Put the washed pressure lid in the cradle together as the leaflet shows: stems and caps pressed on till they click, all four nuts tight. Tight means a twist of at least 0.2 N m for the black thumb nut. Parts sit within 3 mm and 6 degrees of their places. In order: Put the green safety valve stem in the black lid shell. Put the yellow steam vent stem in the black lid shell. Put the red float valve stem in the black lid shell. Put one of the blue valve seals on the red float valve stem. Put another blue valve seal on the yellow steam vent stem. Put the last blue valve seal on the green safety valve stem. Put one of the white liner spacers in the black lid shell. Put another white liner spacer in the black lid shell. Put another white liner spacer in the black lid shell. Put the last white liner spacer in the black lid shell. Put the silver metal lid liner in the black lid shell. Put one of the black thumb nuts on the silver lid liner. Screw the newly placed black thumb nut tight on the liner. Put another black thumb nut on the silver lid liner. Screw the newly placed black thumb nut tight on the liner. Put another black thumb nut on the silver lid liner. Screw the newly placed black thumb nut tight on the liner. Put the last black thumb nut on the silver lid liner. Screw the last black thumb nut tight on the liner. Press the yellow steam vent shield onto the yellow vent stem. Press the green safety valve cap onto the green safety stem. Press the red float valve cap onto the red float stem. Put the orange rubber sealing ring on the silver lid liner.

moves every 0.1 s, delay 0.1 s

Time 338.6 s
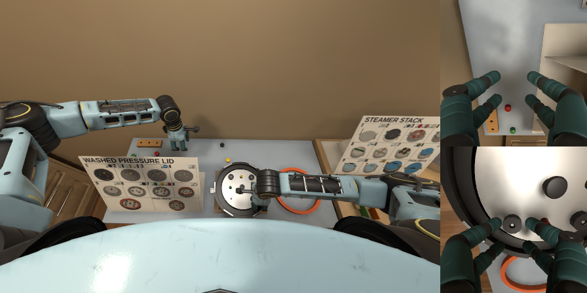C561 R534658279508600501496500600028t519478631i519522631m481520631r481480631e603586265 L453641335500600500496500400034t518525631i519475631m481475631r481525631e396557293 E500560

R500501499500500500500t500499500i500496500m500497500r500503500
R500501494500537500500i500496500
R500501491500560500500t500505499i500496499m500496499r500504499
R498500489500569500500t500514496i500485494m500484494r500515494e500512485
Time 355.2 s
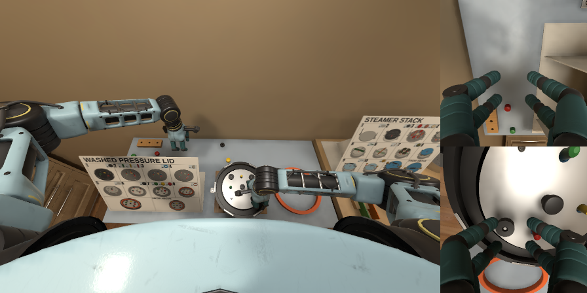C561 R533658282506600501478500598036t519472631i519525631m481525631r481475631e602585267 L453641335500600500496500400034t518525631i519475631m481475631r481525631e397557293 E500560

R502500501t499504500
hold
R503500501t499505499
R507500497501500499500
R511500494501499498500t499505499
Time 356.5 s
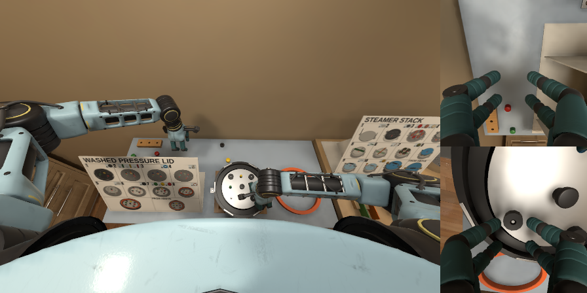C561 R535658280508600502474500597029t518478631i519523631m481523631r481477631e604584266 L453641335500600500496500400034t518525631i519475631m481475631r481525631e396557293 E500560

R500500499t500509495i500484493m500486493r500514493
Rt500520489i500468482m500472483r500528483
Rt500527485i500460474m500466476r500534476
Rt501525487m500476483r500524483
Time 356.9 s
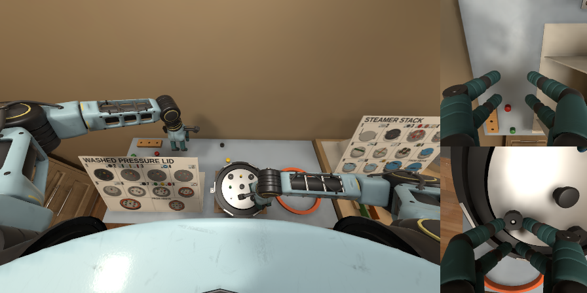C561 R535658280508600502475500597020t518482630i519518630m481506626r481494626e604584265 L453641335500600500496500400034t518525631i519475631m481475631r481525631e396557293 E500560

R499499499500501500500t501527486i500460474m500474482r500526482
R499499498500505500500
R499499497500511500500t500525488i500462477m500477485r500523485
R499499496500516500500i500462476m500476484r500524484
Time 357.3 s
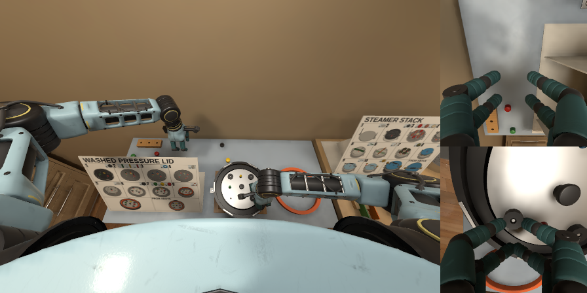C561 R536658280509600502478500598016t519484629i519516630m481505625r481495625e603584265 L453641335500600500496500400034t518525631i519475631m481475631r481525631e396557293 E500560

R499499496500520500500t500526487i500462475m500474482r500526482
R498499496500521500500
R497499495500522500500e499502498
R496499496500522500500
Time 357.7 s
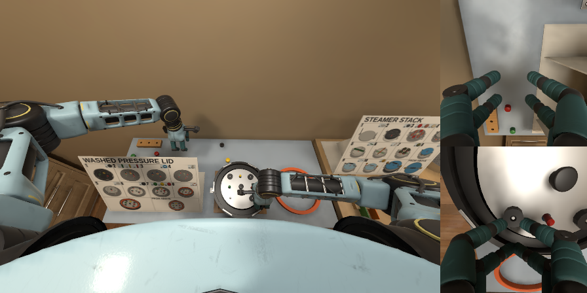C561 R536658279509600499501500600014t518485629i519515630m481505626r481495626e603586264 L453641335500600500496500400034t518525631i519475631m481475631r481525631e395557293 E500560

R496499496500523500500
R495499496500523500500
R495499497501523501500
R491498498501523501500
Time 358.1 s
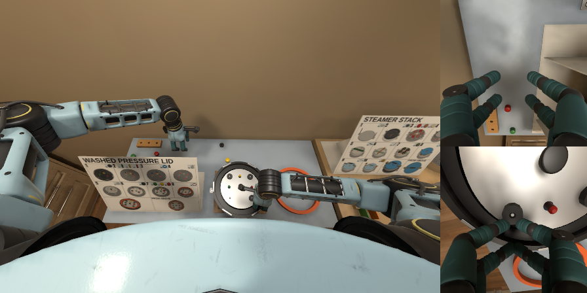C561 R536659277509600497527501596004t518489628i519509628m481505626r481495626e602586263 L453641335500600500496500400034t518525631i519475631m481475631r481525631e395558293 E500560

R489498499501523501500t501520488i500470478
R489497500500522501500
R489497501501522501500
R489497501501518501500
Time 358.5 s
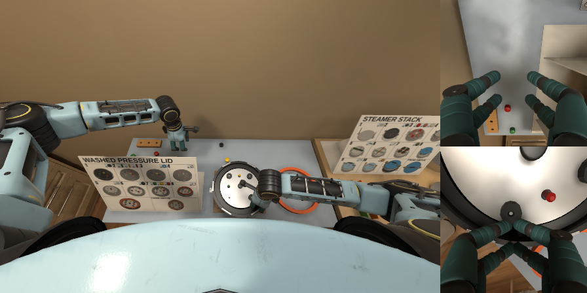C561 R535659276508600494552501585000t518493626i519505626m481505626r481495626e602588261 L452641336500600500496500400034t518525631i519475631m481475631r481525631e394558294 E500560

R490498503501511501500t501518490i500473480m500472480r500528480
R491498505501505501500t501515492i500478484m500473481r500527481
R491498506t501514493i500479486m500475483r500525483
Rt501513494i500481488m500476485r500524485
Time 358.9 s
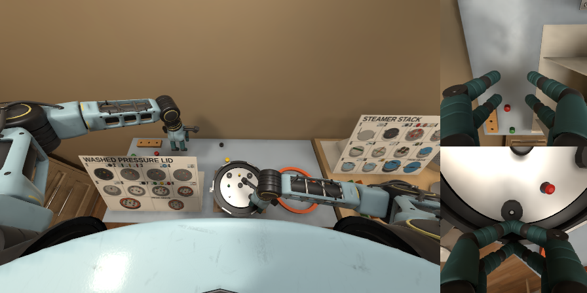C561 R535659275508599494563500578000t517495626i519501624m481505626r481496626e602589260 L452641336500600500496500400034t518525631i519475631m481475631r481525631e394558294 E500560

Rt501511495i500484491m500479488r500521488
Rt501509496i500487493m500482490r500518490
R491498506t501498500i500501500m500496497r500504497
R491498506t501485503i500518505m500513503r500487503
Rt501480504i500524506m500519504r500480504
R492499506t501481503i500526505r500482503
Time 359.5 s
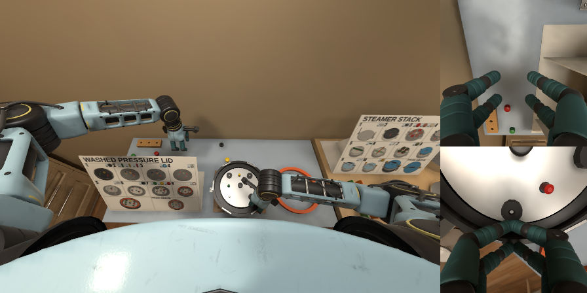C561 R535658275507600494563500578000t517491628i519504626m481508628r481493628e602589260 L452641336500600500496500400034t518525631i519475631m481475631r481525631e394558294 E500560

Ri500525505
Rt500497500i500522504m500505500
Rt500501500i500504501
Rt500502500i500496500
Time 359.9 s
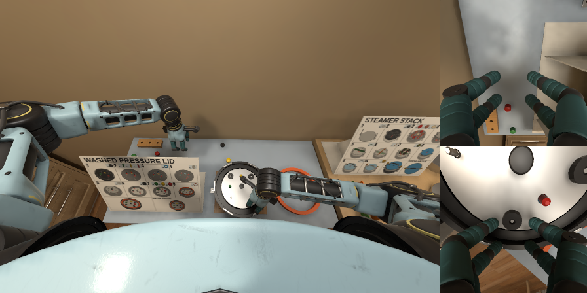C561 R535658276507600494563500578041t518473631i519530631m481524631r481475631e604589259 L453642335500600500496500400034t518525631i519475631m481475631r481525631e397558293 E500560

Ri500493499
hold
hold
R498500499t500503499i500496499m500496499r500503499
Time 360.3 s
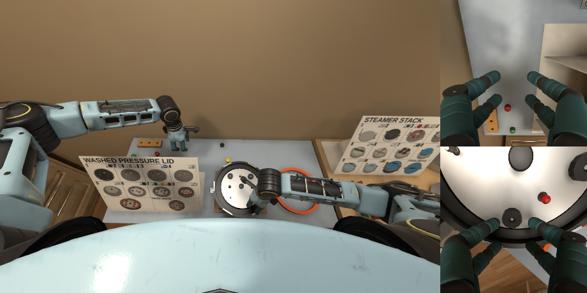C561 R535658276507600494563500578035t518475631i519526631m481525631r481475631e603589260 L453641335500600500496500400034t518525631i519475631m481475631r481525631e396557293 E500560

R497501497t500510497i500487496m500486496r500514496
Rt500516495i500476492m500475491r500525491
Rt500517494i500475490m500474489r500526489
Rt500493503i500506503m500511504r500489504
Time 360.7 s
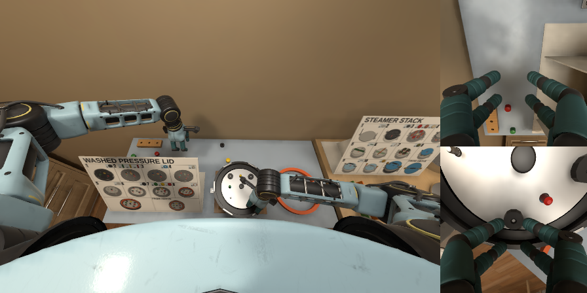C561 R534658275507600494563500578022t518481629i519519629m481517629r481483629e603589259 L453641335500600500496500400034t518525631i519475631m481475631r481525631e396557293 E500560

R499500498500500501500t500491503i500508503m500518506
Rt500491502
R499500499t500497501
Rt500501500i500501500
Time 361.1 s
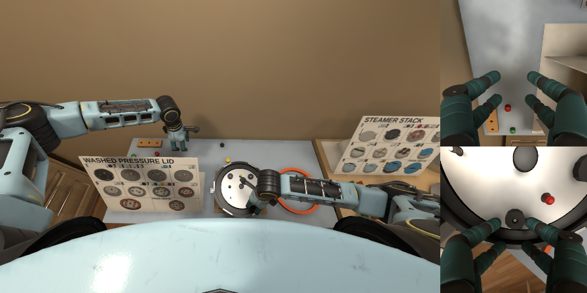C561 R534658275506600494563501578033t518475631i519524631m481521630r481480631e603589259 L453641335500600500496500400034t518525631i519475631m481475631r481525631e396557293 E500560

Ri500499499
R501499500501490500500r500497500
R503499502501473500500r500497500e501494510
R504499505501455500500r500497500
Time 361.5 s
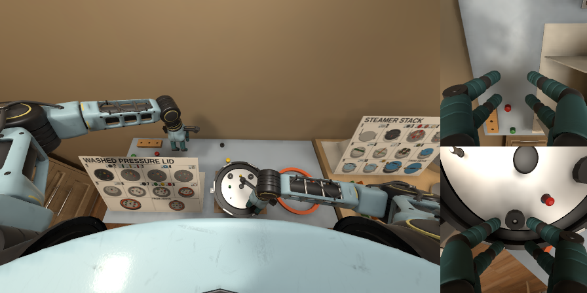C561 R534658275506600495561501579032t518476632i519524631m481523631r481477631e603589259 L453641335500600500496500400034t518525631i519475631m481475631r481525631e396557293 E500560

R504499508500440499500
R502499509500435500500t500506499i500496500m500496500r500504500
R500500508500438500500r500504500
R500500506500453500500t500506500i500499500m500496500r500504500e500490512
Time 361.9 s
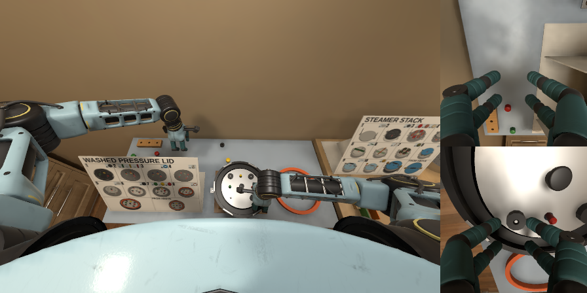C561 R535658278508600500502500600030t518477631i519523631m481523631r481476631e603586264 L453641335500600500496500400034t518525631i519475631m481475631r481525631e396557293 E500560

R499500502500473500500i500501500m500496500r500504500
Rt500502499i500494498m500496499r500504499
Rt500509496i500482494m500485494r500515494
Rt500516492i500470487m500475488r500525488
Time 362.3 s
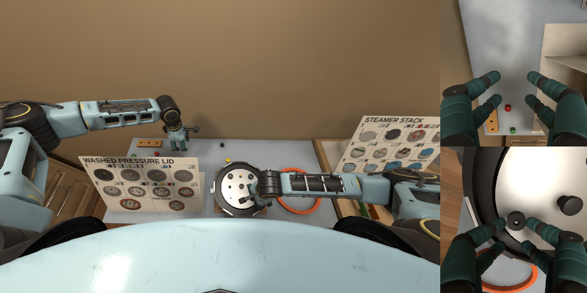C561 R535658280507600503461500592024t518483631i519524631m481518631r481481631e604583267 L453641335500600500496500400034t518525631i519475631m481475631r481525631e396557293 E500560

R500499499500500500500t500517492i500468485m500475487r500526487
Rt500516493i500470486m500485492r500515492
R500499497500507500500t500518491i500466483m500483490r500517490
R501500495500519500500t500519491i500465482m500482489r500518489
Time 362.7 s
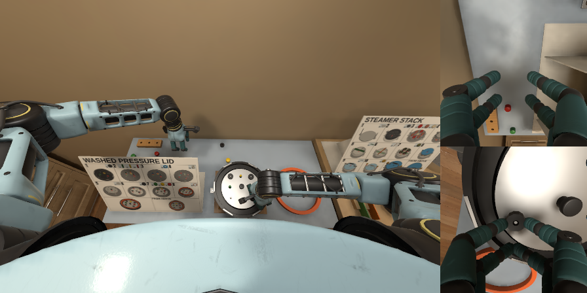C561 R535658280507600503461500592019t518485629i519521630m481505626r481494626e603583267 L453641335500600500496500400034t518525631i519475631m481475631r481525631e396557293 E500560

R501501493500531500500t500519490i500465481
R501501492500540500500m500482488
R501500492500545500500t501520490
R500499501500490500500
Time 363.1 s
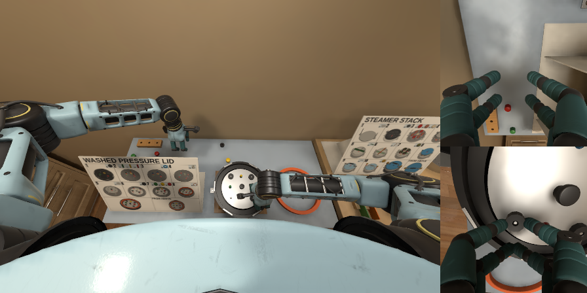C561 R535658279508600501484500599019t517485629i519520630m481505626r481495626e603585264 L453641335500600500496500400034t518525631i519475631m481475631r481525631e396557293 E500560

hold
hold
R500500500
hold
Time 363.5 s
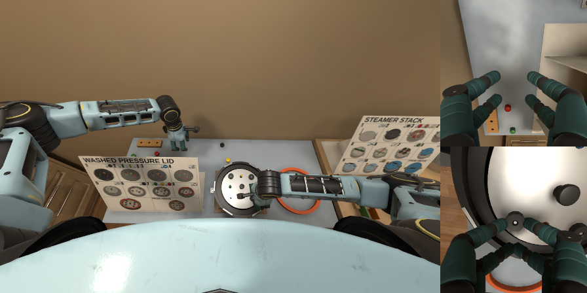C561 R535658279508600502482500598019t519485629i519520630m481505625r481494626e603585265 L453641335500600500496500400034t518525631i519475631m481475631r481525631e396557293 E500560

Rt500512495i500478491m500489494r500512494
R499499499t500502499i500496499m500498499r500502499
R499498499t500498500i500502500m500502500r500498500
Rt500497500i500504500m500503500r500496500
Rt500494500i500506500m500509501r500491501
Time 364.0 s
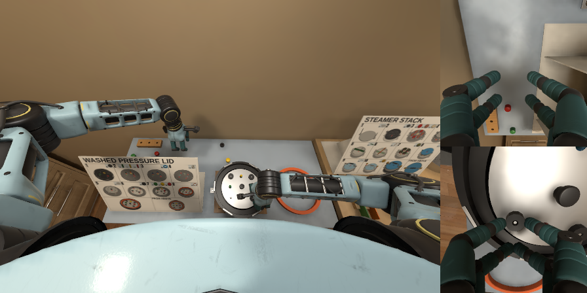C561 R535658279508600502482500598023t519483630i519522631m481507626r481492626e603585265 L453641335500600500496500400034t518525631i519475631m481475631r481525631e396557293 E500560

Rt500493501i500506500m500512503r500488503
Ri500501500m500513504r500488504
Rm500510503r500491503
Rm500507502r500494502
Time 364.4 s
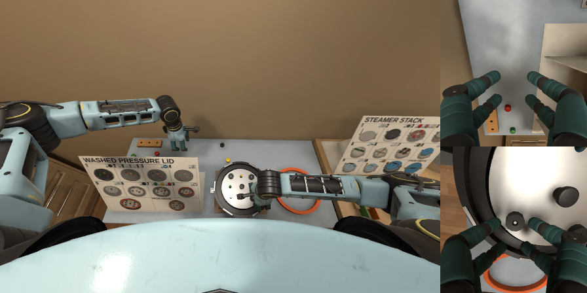C561 R535658279508600502482500598035t519476630i519527631m481517628r481482629e603585265 L453641335500600500496500400034t518525631i519475631m481475631r481525631e396557293 E500560

Rr500496501
R500500499500502500500m500503501
R500501499500508500500
R500502499500513499500t500508501i500491501m500492501r500508501
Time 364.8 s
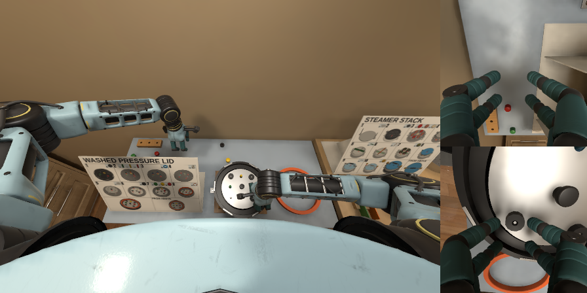C561 R535658279508600501482500598034t519475631i519525631m481524630r481476631e603585265 L453641335500600500496500400034t518525631i519475631m481475631r481525631e396557293 E500560

R500502499500513499500t500511500i500489500m500489500r500511500e498502501
R500501498500510500500t500506500i500493500m500494500r500506500
R500500498500507500500t500509496i500485494m500486494r500514494
R500500498500507500500t500520490i500470484m500473485r500527485
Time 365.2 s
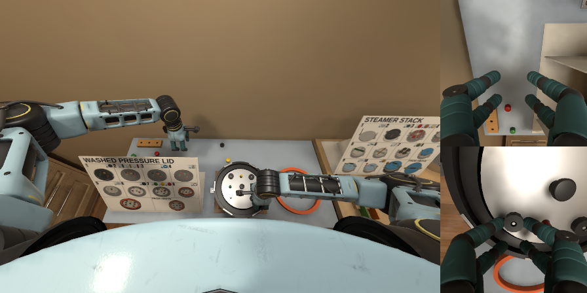C561 R535658279508600500497500600022t519481631i519520632m481516631r481484631e603586265 L453641335500600500496500400034t518525631i519475631m481475631r481525631e396557293 E500560

R500500498500511500500t500528484i500459472m500464474r500536474
R499499497501515500500t500527485i500460473m500473481r500526481
R499499496501519500500t500529485i500458473m500473481r500527481
R500499496500520500500
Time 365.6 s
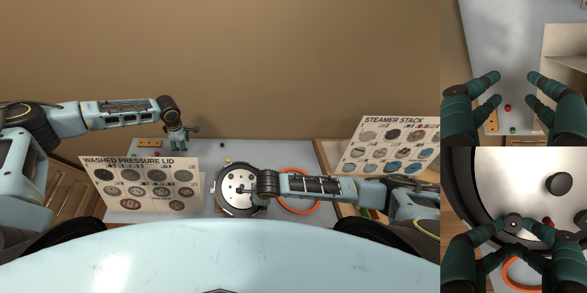C561 R534659278509600499510500599019t518483630i519518631m481505626r481495625e603587264 L453641335500600500496500400034t518525631i519475631m481475631r481525631e396557293 E500560

R500500500500496500500
hold
hold
hold
